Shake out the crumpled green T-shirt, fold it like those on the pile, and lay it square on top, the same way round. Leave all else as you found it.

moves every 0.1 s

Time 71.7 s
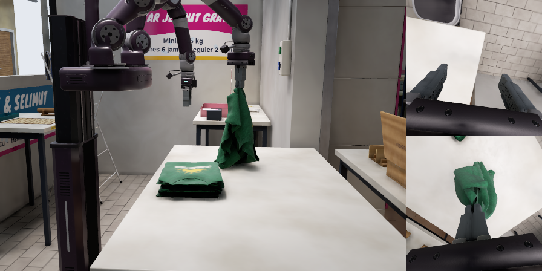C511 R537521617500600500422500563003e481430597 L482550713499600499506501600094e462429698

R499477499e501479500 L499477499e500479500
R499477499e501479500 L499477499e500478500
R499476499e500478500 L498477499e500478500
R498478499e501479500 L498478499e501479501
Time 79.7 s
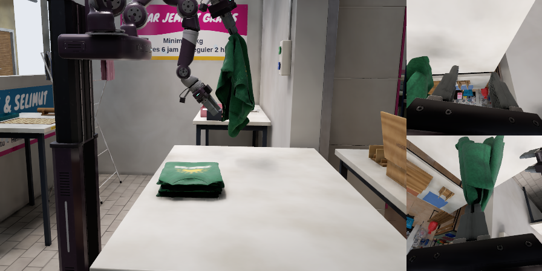C511 R532470631547587518429525566003e454382594 L517555677564577500520483597056e483442676

L493501459491507486500
L489499460490507487495
Re500499500 L485497462489507488500e497525484
Re501499500 L481496465488507489500e500525484
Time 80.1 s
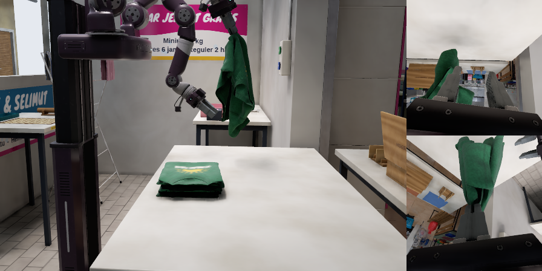C511 R532470631547587518429525566003e454382594 L513555659578560483527492596047e481452668

L482496471490506491500e498522486
L485497479493504493500
L491498489496503496500
L496499496498502498497
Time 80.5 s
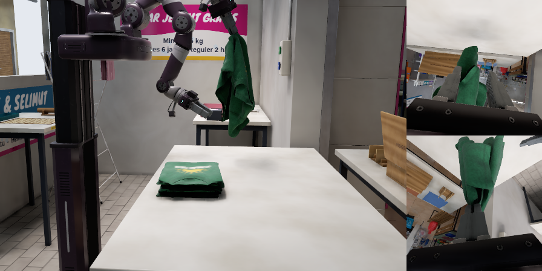C511 R532470631547587518429525566003e454382594 L507554650582550473532499595047e480459663

L498499499499501500497
L499499500500500500500
hold
hold
hold
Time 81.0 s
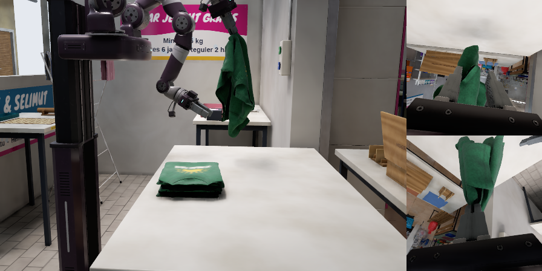C511 R532470631547587518429525566003e454382594 L507554650582550472532500595044e480459663

hold
L498499499
hold
hold
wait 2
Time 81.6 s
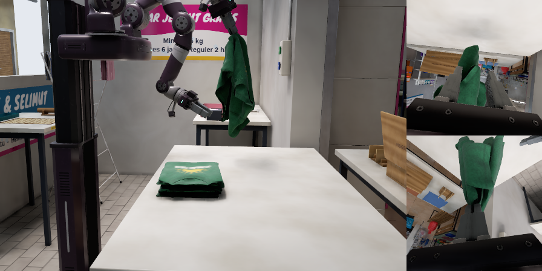C511 R532470631547587518429525566003e454382594 L507554650582550472532500595044e480459663

L503499499500502500503
L507498498500504500500
L513498498500505500500
L517498498500507500500
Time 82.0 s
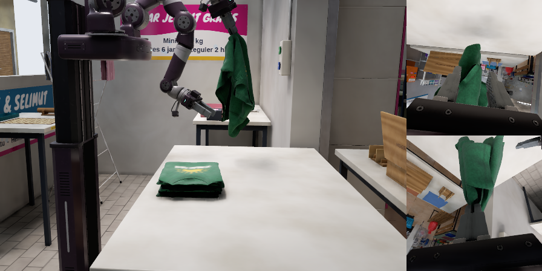C511 R532470631547587518429525566003e454382594 L510554649581550468537500593047e481458666

L518498498500508500500
L518498497500508500503
L517499495500506500500
L516501493500505500500
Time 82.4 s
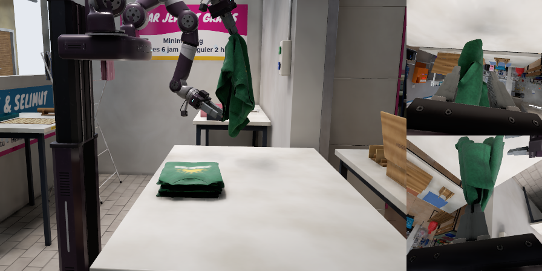C511 R532470631547587518429525566003e454382594 L519554647577550459547500588050e484457671

L515505491
L513508491
L510508493
L507506495
